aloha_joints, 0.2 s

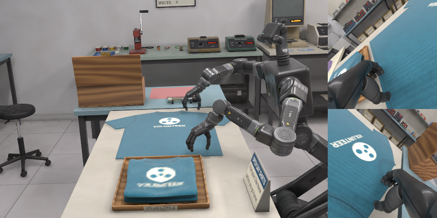R joints 84 71 -79 118 -124 66 -126, 502 -302 37, 0 0 -100, 100 0 0, 56, tips 15 12 124, 21 82 126, 4 82 125, -12 83 122, -27 85 109. L joints 44 59 -28 118 48 -82 38, 502 310 35, 0 0 -100, -100 0 0, 56, tips 15 -12 124, 21 -82 126, 4 -83 125, -12 -83 122, -27 -85 109. Torso joints 191. Base. Camera 613 2078 783, 3 -95 -30, -100 -1 -4
[0.771, 1.025, -0.493, 2.055, 0.846, -1.437, 0.670, 0.58, 0.015, -0.012, 0.124, 0.021, -0.082, 0.126, 0.004, -0.083, 0.125, -0.012, -0.083, 0.122, -0.027, -0.085, 0.109, 1.471, 1.235, -1.383, 2.066, -2.172, 1.146, -2.205, 0.58, 0.015, 0.012, 0.124, 0.021, 0.082, 0.126, 0.004, 0.082, 0.125, -0.012, 0.083, 0.122, -0.027, 0.085, 0.109, 0.191, 0.000, 0.000, 0.000]

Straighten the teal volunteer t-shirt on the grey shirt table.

[0.764, 1.024, -0.495, 2.054, 0.840, -1.430, 0.671, 0.58, 0.015, -0.012, 0.124, 0.021, -0.083, 0.126, 0.004, -0.083, 0.125, -0.012, -0.083, 0.122, -0.027, -0.085, 0.109, 1.462, 1.234, -1.386, 2.065, -2.183, 1.138, -2.200, 0.58, 0.015, 0.012, 0.124, 0.021, 0.082, 0.126, 0.004, 0.082, 0.125, -0.012, 0.083, 0.122, -0.028, 0.085, 0.109, 0.191, 0.000, 0.000, 0.000]
